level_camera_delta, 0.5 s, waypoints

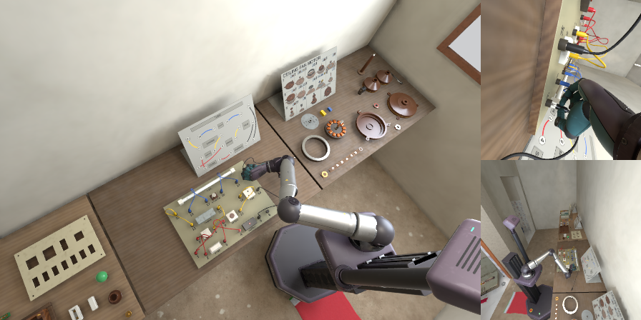R 129 1273 501, -77 44 46, -52 -2 -85, 0, tips 16 36 106, 19 55 108, 7 45 63, -10 43 56, -22 42 50. Base. Camera 1323, 8 91 40, 100 -9 0

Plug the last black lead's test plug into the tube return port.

R501511499500500500500t505519488i504483489m500500499r500500500l500500500 B500500500
